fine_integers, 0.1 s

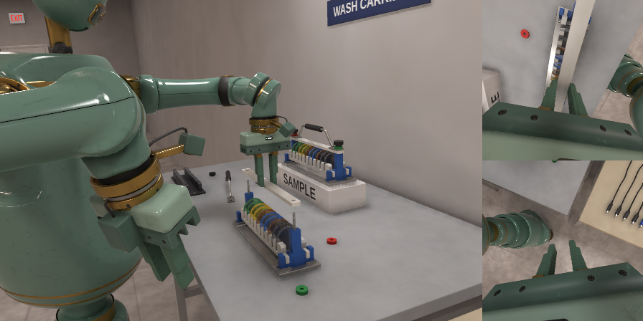R 329 -317 202, 14 27 -95, 88 -48 0, 26. L 429 148 167, -1 0 -100, -91 -42 1, 22. Base. Camera 466 -705 434, -11 96 -24, 99 9 -8
32874,-31726,20229,-25425,-15101,-3926,2567,42884,14838,16652,26457,-16822,-106,2166,0,0,0

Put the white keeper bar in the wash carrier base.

32876,-31718,20227,-25425,-15103,-3926,2567,42885,14775,16390,26420,-16797,-97,1361,1,1,0
